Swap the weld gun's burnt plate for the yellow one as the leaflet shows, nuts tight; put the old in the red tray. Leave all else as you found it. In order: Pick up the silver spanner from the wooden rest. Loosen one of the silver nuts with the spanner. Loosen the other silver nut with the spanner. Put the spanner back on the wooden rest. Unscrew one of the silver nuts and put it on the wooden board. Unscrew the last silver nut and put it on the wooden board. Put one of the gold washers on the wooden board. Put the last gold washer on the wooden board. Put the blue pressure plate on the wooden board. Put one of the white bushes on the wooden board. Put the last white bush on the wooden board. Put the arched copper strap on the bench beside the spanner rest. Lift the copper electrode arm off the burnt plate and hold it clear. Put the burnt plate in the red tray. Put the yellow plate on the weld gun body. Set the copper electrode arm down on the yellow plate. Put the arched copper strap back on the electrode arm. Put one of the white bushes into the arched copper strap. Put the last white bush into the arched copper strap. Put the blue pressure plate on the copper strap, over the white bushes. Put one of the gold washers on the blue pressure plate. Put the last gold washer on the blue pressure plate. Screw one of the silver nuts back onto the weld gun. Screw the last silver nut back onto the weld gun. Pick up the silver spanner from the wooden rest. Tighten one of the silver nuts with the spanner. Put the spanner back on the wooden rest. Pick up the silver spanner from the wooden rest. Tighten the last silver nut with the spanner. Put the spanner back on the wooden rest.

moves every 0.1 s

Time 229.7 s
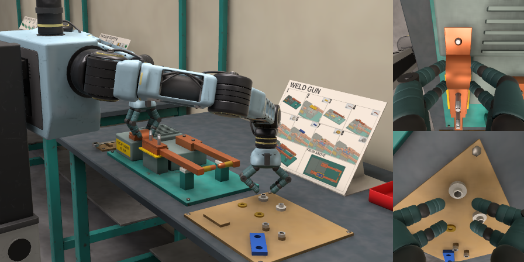C516 R548651605499599483600500495032t519476609i519524609m481524609r481476609e517568550 L457629689501600498585500552030t519523630i519476631m481477631r481523631e385552709

R498518499 Lt500502500i500498500m500498500r500502500
R498517499t500505500i500495500m500495500r500505500 Lt500504500i500496500m500496500r500504500
R499511499 Lt500508500i500492499m500491499r500509499
Rt500505500i500495500m500495500r500505500 Lt500509500i500492499r500509499
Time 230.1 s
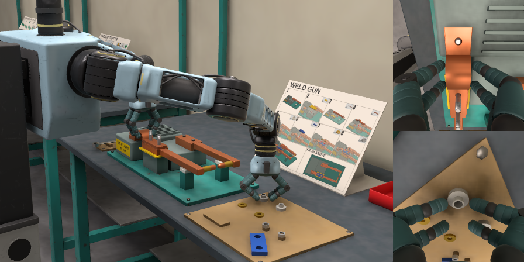C516 R548656605499599483600500495024t519480609i519520609m481520609r481480609e517571551 L457629689501600497585500552042t519529630i519471631m481470631r481529631e385552709

Rt500505500i500495500m500495500r500505500 L498499499t500506501i500494500m500494500r500506500
Rt500505500i500495500m500495500r500505500 Lm500498500
Rt500500499i500499500m500495500r500505500 Li500499500
Rt500499500m500495500r500505500
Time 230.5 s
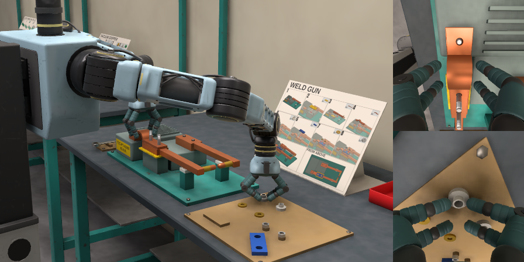C516 R547656605499599483600500495018t519483609i519518609m481515609r481485609e517571551 L456629689501600497585500552051t519533631i519467631m481467631r481533631e385552709

Rt500498500m500495500r500505500
Ri500501500m500495500r500505500
Rm500495500r500505500
Rm500495500r500505500
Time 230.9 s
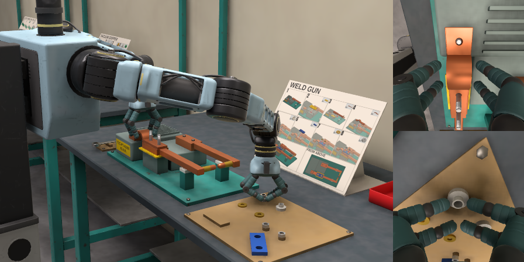C516 R548656605499599483600500495020t519482609i519518609m481509609r481491609e516571551 L457629689501600497585500552051t519533631i519467631m481467631r481533631e385552709

Rm500495500r500505500
Ri500499500m500499500r500501500
Rt500502499i500496498m500498498r500502498
Rt500503499i500495498m500498497r500502497 L499498500
Rm500497497r500503497 L499493500
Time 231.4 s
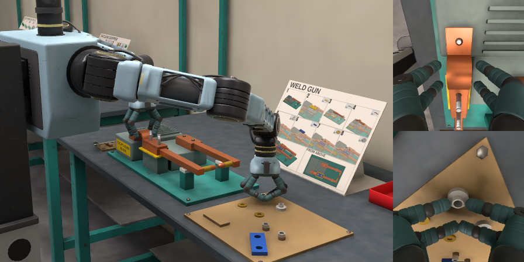C516 R548656605499599483600500495017t519483608i519516608m481507608r481493608e516571551 L457629689501600497585500552051t519533631i519467631m481467631r481533631e385552709

Rt500503499i500496499m500496498r500503498 L500486499
Ri500495498r500503498 L500478499
Rt500504498i500494497m500496497r500504497 L498473502500499500500t500494500i500506500m500506500r500494500
Rm500495497r500505497 L487476516500493500500t500498500i500503500m500503500r500496500e483490500
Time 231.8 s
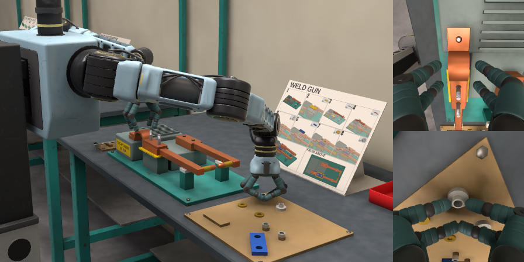C516 R548656605499599483600500495017t519483609i519516608m481506608r481494608e516571551 L456622689502600498585500553046t519531631i519469631m481469631r481531631e383550709

Rt500505497i500493496m500495496r500506496 L475482532500484501500t500490498i500515497m500515497r500485497
Ri500492495m500494496 L464490545500468501500t500495500i500505500m500505500r500495500
Rt500506497r500506496 L459495552501455501500t500495500i500504500m500504500r500495500
R499495499 L457498555501446501500t500497501i500502501m500502501r500498501
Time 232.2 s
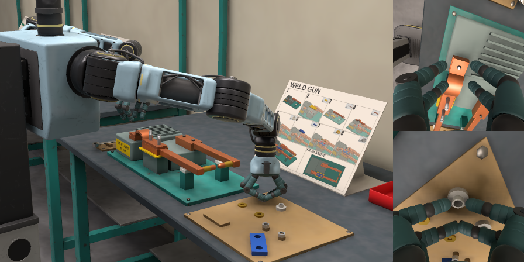C516 R547656605499599483600500495017t519483609i519516608m481505608r481494608e517571551 L446619704502600498560500580033t519525631i519476630m481476630r481524631e371550709

R499489499t500506496i500491494m500493495r500507495 L457499555501442501500t500492498i500513497m500513497r500487497
R500476499t500506497i500492495m500494496r500506496 L456500555501440502500t500498500i500502501m500502501r500499500
R500463500t500503498i500494497m500497498r500503498 L456501555501439502500t500493498i500509498m500509498r500490497
R499446500i500495498m500498499r500502499 L456505555500440502500t500502501i500495502m500495502r500505502
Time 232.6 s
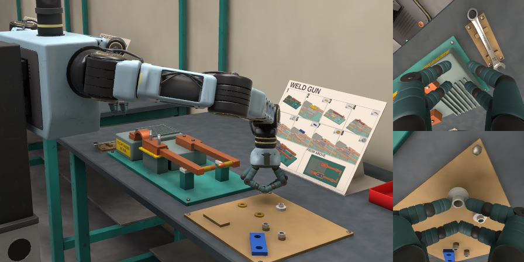C516 R548648605499599483600500495017t519483609i519516609m481506608r481494608e517568549 L432619723501600499497501600020t519519630i519483630m481483630r481516629e358553707

R498433500i500494497m500497498r500503498 L459513552500443502500i500496501m500496501r500504501
R493426504500499500500t500504498i500493496m500496497r500505497 L467532541500455502500e493506497
R485427511499497501500t500505497i500492495m500495496r500506496 L478550528501470501500e503506501
R471440523499493501500i500491494m500494495r500506495 L488557515501484501500
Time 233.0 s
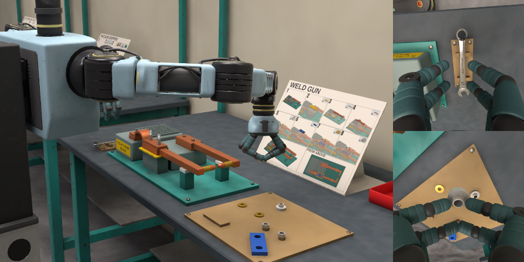C516 R545625607500599484600500497016t519484609i519516609m481506608r481494608e518559545 L422630736500600499450501587027t519522631i519478631m481479631r481521631e353555706

R456456535499490501500t500506497m500493495r500507495e500481523 L494555506
R445474544499488500500t500506496i500490493m500493494e499488534 L497544501
R439487548499487500500m500492494r500507495e497492540 L498533499
R437495550500486501500 L499520499
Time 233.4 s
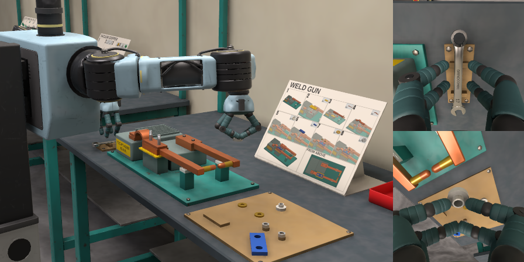C516 R528616622503598483599499511016t519484609i519516609m481505608r481494608e518554553 L421644737499600499447500585027t519522631i519478631m481478631r481522631e357557707

R437498550500486501500
R437499550500486501500
R436500550501486501500 L500500498
R436500550501486501500
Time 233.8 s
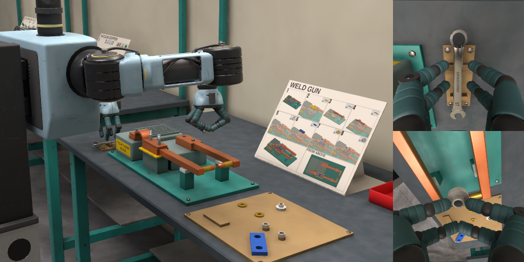C516 R507616639505598483596500527017t519484609i519516609m481505608r481494608e514554570 L421646737500600500447500585027t519522631i519478631m481478631r481522631e358558707

R437500550501485500500
R437499550501485500500
R438499550501486500500
R439499548501486500500
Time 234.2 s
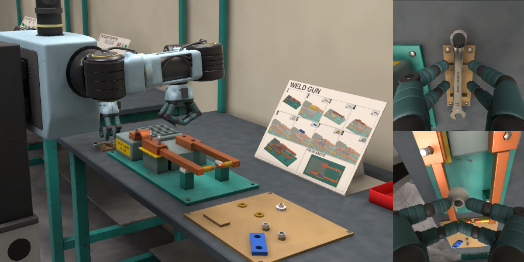C516 R487616657507598484591500542017t519484609i519516609m481505608r481494608e504555589 L421646737500600500447500585027t519522631i519478631m481478631r481522631e358558707

R441501546501487500500
R450504539501490500500
R460508530501493500500
R471512522
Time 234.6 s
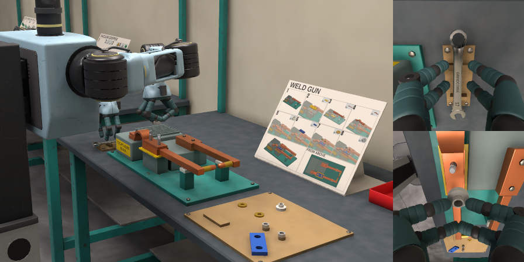C516 R471618670509598484585501552017t519484609i519516609m481505608r481494608e490557604 L421646737500600500447500585027t519522631i519478631m481478631r481522631e358558707

R480513516502498500500
R488510509
hold
Rt500505498i500491494m500494496r500506496
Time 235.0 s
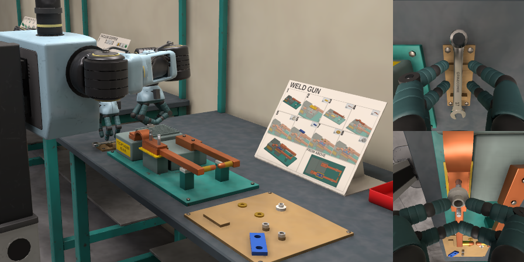C516 R467621673509598485585500553017t519484609i519516609m481505608r481494608e484559608 L421646737500600500447500585027t519522631i519478631m481478631r481522631e358558707

Rt500503499i500494496m500497498r500503498
Ri500495496
Rm500497498r500503498
Ri500495497
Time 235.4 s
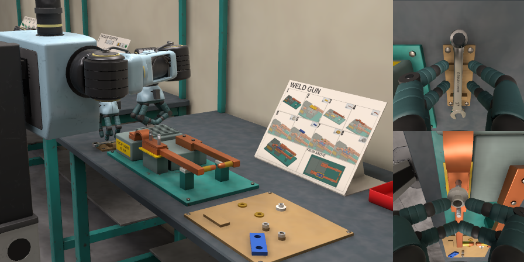C516 R467621673509599486585500553017t519483609i519516608m481506608r481494608e484559608 L421646737500600500447500585027t519522631i519478631m481478631r481522631e358558707

hold
hold
R501499498
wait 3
R500504497
R500509497
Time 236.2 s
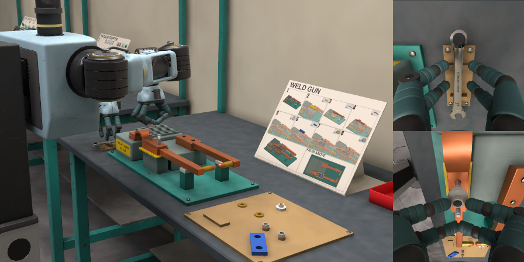C516 R467621673509599486585500553017t519483609i519516608m481506608r481494608e484559608 L421646737500600500447500585027t519522631i519478631m481478631r481522631e358558707

R501510497
R501509497
R500507498
R500506498
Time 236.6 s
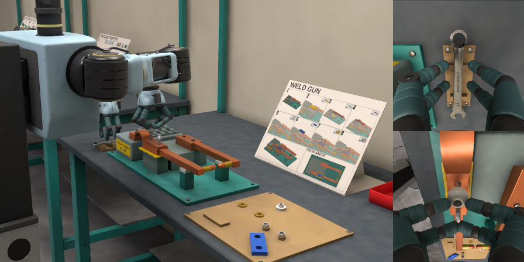C516 R467624673509599486585500553017t519483609i519516608m481506608r481494608e484560608 L421646737500600500447500585027t519522631i519478631m481478631r481522631e358558707

hold
R500502498
hold
hold
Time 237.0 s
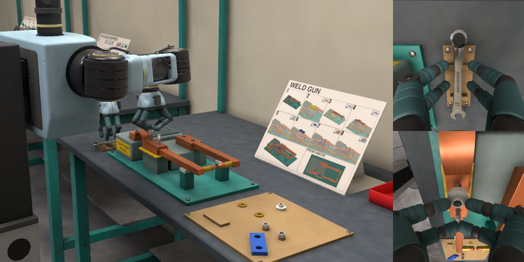C516 R467626673509599486585500553017t519483609i519516608m481506608r481494608e484561608 L421646737500600500447500585027t519522631i519478631m481478631r481522631e358558707

hold
R500508498
R500516498
R500520498
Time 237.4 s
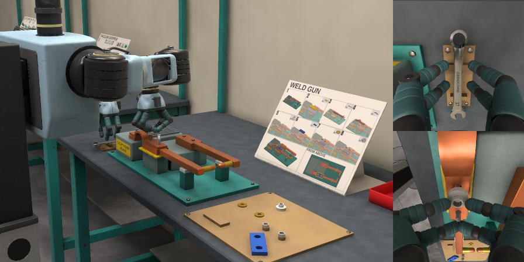C516 R467628673509599486585500553017t519483609i519516608m481506608r481494608e484562608 L421646737500600500447500585027t519522631i519478631m481478631r481522631e358558707

R500517498t500503498i500497498m500498498r500502498
R500511498t500501500i500499500m500499500r500501500
Rt500499500i500501500m500501500r500499500
Rt500496500i500503500m500503500r500497500
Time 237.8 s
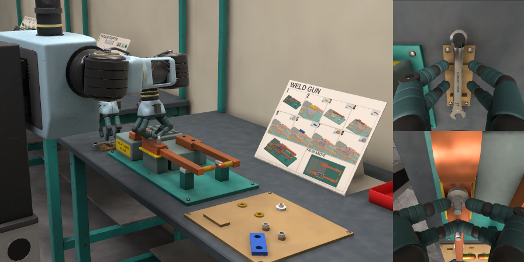C516 R467632673509599486585500553017t519483609i519516609m481507609r481493609e483564608 L421646737500600500447500585027t519522631i519478631m481478631r481522631e358558707

Rt500494500i500506500m500505500r500495500
Rt500492501i500508501m500515500r500485500
Rt500496499i500505500m500515500r500485500
Rt500498499i500503500m500512500r500488500
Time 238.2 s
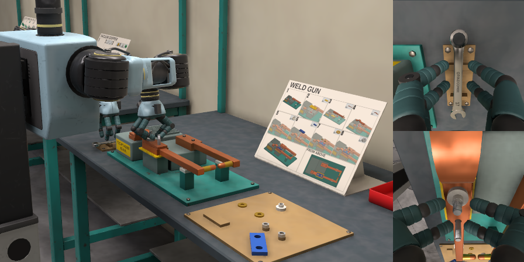C516 R467633673509599486585500553031t519476610i519523609m481518609r481482609e483564608 L421646737500600500447500585027t519522631i519478631m481478631r481522631e358558707

Rr500494500
hold
R499498498
R499492498
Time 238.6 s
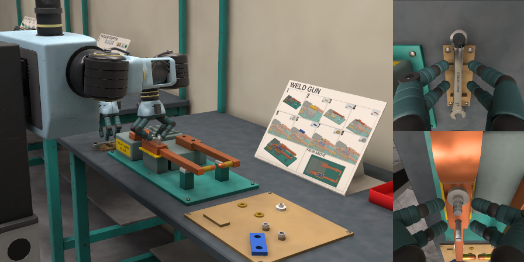C516 R467632673509599486585500553032t519476609i519524609m481524609r481476609e483564608 L421646737500600500447500585027t519522631i519478631m481478631r481522631e358558707

R500485498
R500477498
R502471497
R511465488
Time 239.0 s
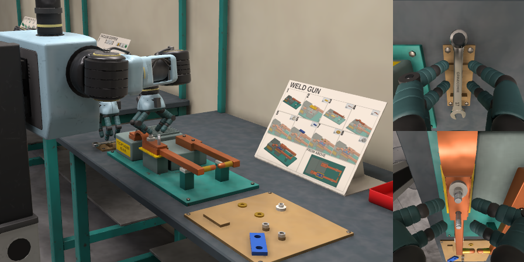C516 R467626673509599486585499553032t519476609i519524609m481524609r481476609e484561607 L421646737500600500447500585027t519522631i519478631m481478631r481522631e358558707

R524462477499502500500
R538468463499505500500
R549478453499508501500
R556489447499510501500
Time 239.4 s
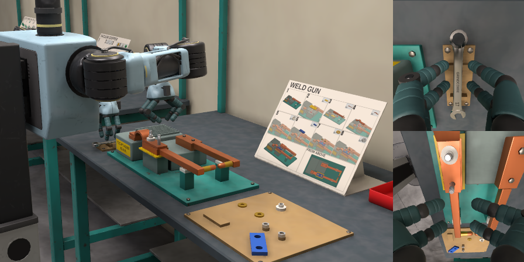C516 R477616664509599486587499549032t519476609i519524609m481524609r481476609e496555598 L421646737500600499447500585027t519522631i519478631m481478631r481522631e358558707

R558496445499511501500
R559499444499512500500
R558499444499512500500
R559500444499512500500
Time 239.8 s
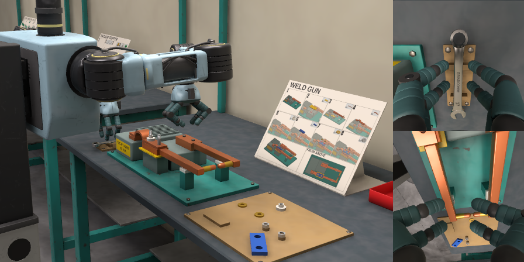C516 R496615646506599485593500538032t519476609i519524609m481524609r481476609e510554579 L421646737500600500447500585027t519522631i519478631m481478631r481522631e358558707

R559500444499512500500
R559501443499513500500e516496446
R559501443499513500500e512498446
R559500444499512500500e508499449
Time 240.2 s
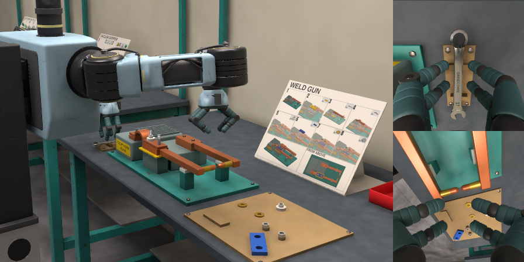C516 R516615628504599484597500525032t519476609i519524609m481524609r481476609e517554560 L421646737500600500447500585027t519522631i519478631m481478631r481522631e358558707

R559500444499512500500e504499451
R559501444499512500500e501501455
R559501444499512499500
R559501444499512499500
